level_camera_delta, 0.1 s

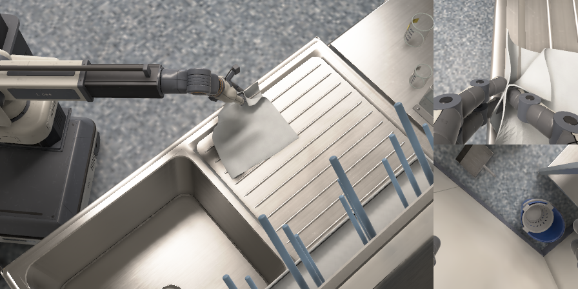R -846 1395 255, 0 100 0, 100 0 -9, 126, tips 0 -75 146, 12 74 147, -12 74 147. L 63 1487 841, 47 83 30, 63 -7 -78, 0, tips 0 10 147, 12 -6 147, -12 -8 147. Camera 2418, 0 91 41, 100 0 0

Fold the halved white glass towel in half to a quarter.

R500500500500500500500 L497506504500500500501t500490496i500507497m500507497
